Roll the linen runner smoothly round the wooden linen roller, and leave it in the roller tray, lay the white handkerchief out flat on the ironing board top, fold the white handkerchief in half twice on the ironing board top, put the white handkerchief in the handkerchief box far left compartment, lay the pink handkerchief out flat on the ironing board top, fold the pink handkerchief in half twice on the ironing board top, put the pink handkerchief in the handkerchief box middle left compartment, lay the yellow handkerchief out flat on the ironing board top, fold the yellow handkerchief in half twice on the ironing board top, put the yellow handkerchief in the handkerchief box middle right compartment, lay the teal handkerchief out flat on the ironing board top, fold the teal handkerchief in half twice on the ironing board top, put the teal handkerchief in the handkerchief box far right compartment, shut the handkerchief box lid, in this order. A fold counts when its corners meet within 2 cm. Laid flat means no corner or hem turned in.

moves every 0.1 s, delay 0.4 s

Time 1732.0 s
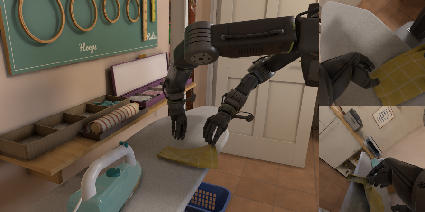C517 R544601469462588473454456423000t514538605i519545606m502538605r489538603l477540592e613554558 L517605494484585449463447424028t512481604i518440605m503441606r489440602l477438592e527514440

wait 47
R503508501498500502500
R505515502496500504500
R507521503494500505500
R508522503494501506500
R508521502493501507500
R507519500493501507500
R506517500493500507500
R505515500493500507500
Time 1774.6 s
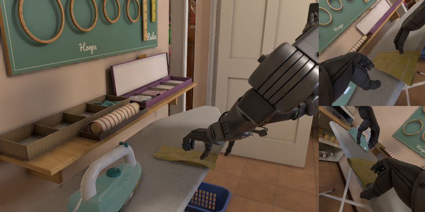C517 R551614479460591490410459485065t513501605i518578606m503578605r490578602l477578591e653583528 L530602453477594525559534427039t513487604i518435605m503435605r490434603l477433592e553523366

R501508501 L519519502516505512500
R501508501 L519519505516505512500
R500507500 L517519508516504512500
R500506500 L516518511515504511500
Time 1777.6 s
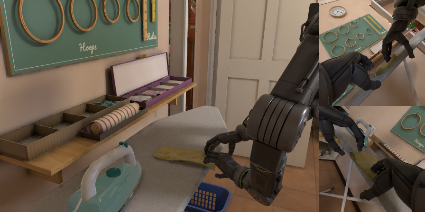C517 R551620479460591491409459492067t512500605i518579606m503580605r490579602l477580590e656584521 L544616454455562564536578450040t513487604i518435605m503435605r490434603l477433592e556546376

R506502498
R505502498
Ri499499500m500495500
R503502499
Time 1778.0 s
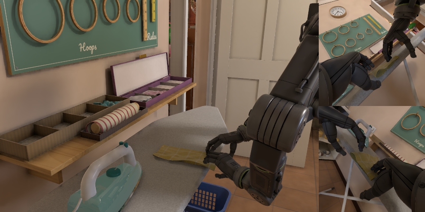C517 R552620478460591491409459492068t512500605i518579605m504580605r490579602l477580590e657584521 L544616454455562564536578450040t513487604i518435605m503435605r490434603l477433592e556546376

Rm500494500
Ri500499500
hold
Rm500494500
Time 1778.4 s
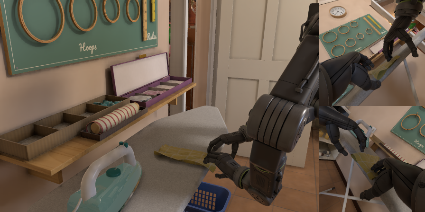C517 R554620478460591491409459492068t512500605i518579605m503581605r490579602l477580590e658584520 L544616454455562564536578450040t513487604i518435605m503435605r490434603l477433592e556546376

R501498500
R501494500
R501491499499500499500
R501491499m500498500
R501493499499499503500m500499500r500497500l500497501
R501497500500496509500t500506501i500497501m500498500r500492500l500493502
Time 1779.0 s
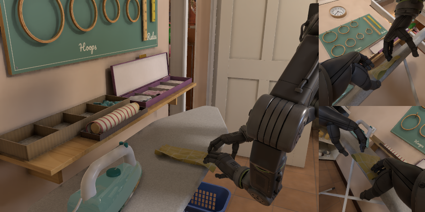C517 R554620477460591491409459492066t512500605i517578605m503579605r490579602l477580590e658584520 L544616454455562564536578450040t513487604i518435605m503435605r490434603l477433592e556546376

R502500500500494515500t500501500i500498500m500499500r500498500l500498501
R503502500500493519500t500503500i500496500r500498500l500499501
R503502499500492520500m500498500r500498500l500498500
R503503498500492520500t500502500i501496500
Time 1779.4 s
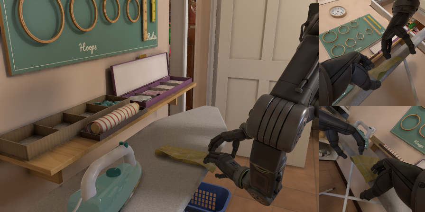C517 R554617477460591490409459492064t512500605i517578605m503574605r490578602l477579590e658584521 L544616454455562564536578450040t513487604i518435605m503435605r490434603l477433592e556546376

R503503497500492520500t500503500i501496500m500495500r500495500l500495500
R504505496500492520500i500496500
R504506496500492520500t500508500i500496500m500495500r500495500l500495500
R504507495500492520500t500508500i500495500l500497500
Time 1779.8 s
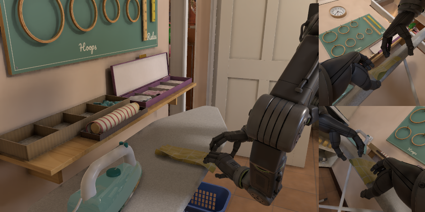C517 R554617477446583488418444486058t513503605i517574606m503573605r490574602l477575592e663583519 L544616454455562564536578450040t513487604i518435605m503435605r490434603l477433592e556546376

R503506496500494517500t500503500
R502504497t500503500
R501502499500498506500t500504499i500497499m500498499
Rt500501500i500499500m500499500
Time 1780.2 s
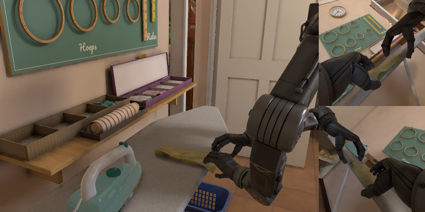C517 R554617476431570482433429480050t513507605i518570606m503568605r490569602l477570592e669582507 L544616454455562564536578450040t513487604i518435605m503435605r490434603l477433592e556546376

Rt500501500
Rt500499500i500501500m500501500
hold
R501496500500500498500m500499500r500499500l500499500
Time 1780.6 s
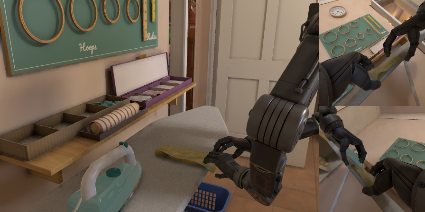C517 R554618475422559478445420476040t513513605i518565605m504566605r490566602l477568592e668581498 L544616454455562564536578450040t513487604i518435605m503435605r490434603l477433592e556546376

R502487499501501495500t500501500m500499500
R503479499501502493500t500503500i500499500m500500501r500499500
R504475500502503491500t500509499i500496500m500499500
R503474501502503491500t500503500i500499500r500498500l500499500
R502476501502503490500t500499500
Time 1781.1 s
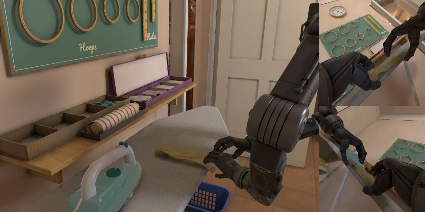C517 R554618475422559478446420476040t513513605i518565605m504566605r490566602l477568592e668581499 L544616454455562564536578450040t513487604i518435605m503435605r490434603l477433592e556546376

R499478503501504488500t500498500i500499500m500498500r500497500l500497500
R494481506502505484500l500498500
R487485511502506481500i499500500m499500500r500497500l500497500
R478489516503506478500t500506499i500498500m500499500
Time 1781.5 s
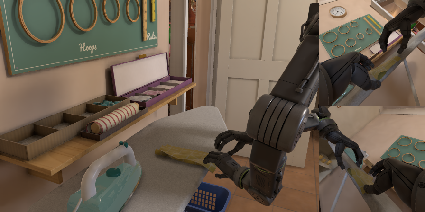C517 R555611474427566481438425476032t513519604i518563605m504564605r490565602l477567592e670582508 L544616454455562564536578450040t513487604i518435605m503435605r490434603l477433592e556546376

R469491521503506477500t500501500m500498500r500498500l500497500
R461492524503506476500t500503500m500499500e431486530
R457493525503506476500t501507499i500496500m500497500r500497500l500497500
R457494523503506476500t500502500m500496500
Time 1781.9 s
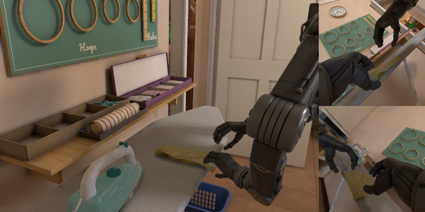C517 R553604476436576486427435479033t513517604i518562605m503563605r490562602l477564592e662583527 L544616454455562564536578450040t513487604i518435605m503435605r490434603l477433592e556546376

R459497520502506477500t500503500i500498500m500498500
R462499517501505480500t499498501i500499500m500498500
R463502515501505482500t500501500i500499500l500499500
R464504513501505484500t501508498i500495499m500497499
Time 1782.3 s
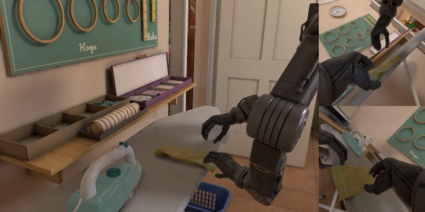C517 R543603483456589492412455483027t513521604i518560605m503561605r490560602l476561592e642579537 L544616454455562564536578450040t513487604i518435605m503435605r490434603l477433592e556546376

R463506511500505484500t500501500i500499500m500499500r500499500
R464508509500505484500t500507498i500497499m500498499
R465510507500505484500t499498501i500501501m500500501l501499500e456475485
R468511506500505485500t500504499i500498500m500499500e456471487
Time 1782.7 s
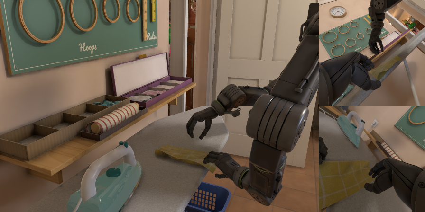C517 R531603489477597495404477487023t513522604i518557605m503558605r490558602l476560592e625574538 L544616454455562564536578450040t513487604i518435605m503435605r490434603l477433592e556546376

R473512506500505485500t500497501i500502500m500501500r500499500e458468489
R478513506500505485500t500496501i500501500m500499500e462467489
R484513505500504487500e469472490
R490512504500503492500e479480493
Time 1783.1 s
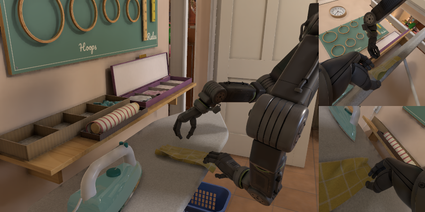C517 R520605492494600496400494492015t513528603i518555605m503556605r490557602l477559592e612568534 L544616454455562564536578450040t513487604i518435605m503435605r490434603l477433592e556546376

R495511503e488487497
R497510503e494492499 L501500500
R498511502e495494499
R499512501e496495498
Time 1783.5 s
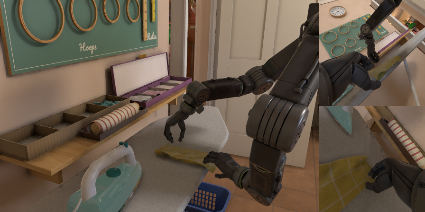C517 R513609494510599496401510497019t513524604i518556605m503556605r490556602l477558592e599558530 L544616454455562564536578450040t513487604i518435605m503435605r490434603l477433592e556546376

R499511501e497497498
hold
hold
hold
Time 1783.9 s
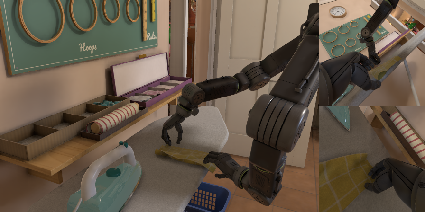C517 R511613495514599496401514499020t513523604i518556605m503555605r490556602l477558592e596554529 L544616454455562564536578450040t513487604i518435605m503435605r490434603l477433592e556546376

hold
hold
R501501500
R501502500
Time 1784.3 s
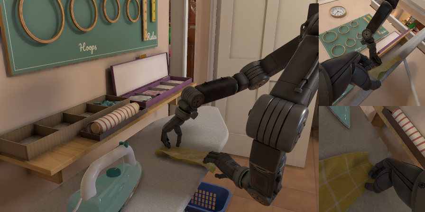C517 R511615495514599496401514499020t513523604i518556605m503555605r490556602l477558592e595554529 L544616454455562564536578450040t513487604i518435605m503435605r490434603l477433592e556546376

R501503500
hold
R502503500
hold
R502502500m500501500
Rm500502501
R500502501
